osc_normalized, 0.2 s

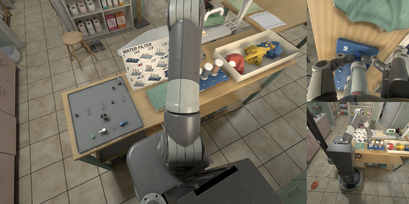R 461 -380 58, 2 -13 -99, 98 21 0, 16, tips 0 -21 158, 30 112 168, 0 18 160, -30 109 169. Base. Head -26 60. Camera 0 127 895, 45 -22 -87, -44 -90 0

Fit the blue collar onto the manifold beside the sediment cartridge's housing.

[-0.002, -0.005, -0.026, 0.019, 0.006, -0.001, 0.98, 0.000, 0.000, 0.000, 0.000, 0.000, 0.000, 0.000, 0.000, 0.000, 0.000, 0.000, 0.000, 0.000, 0.000, 0.000, 0.000, 0.000]
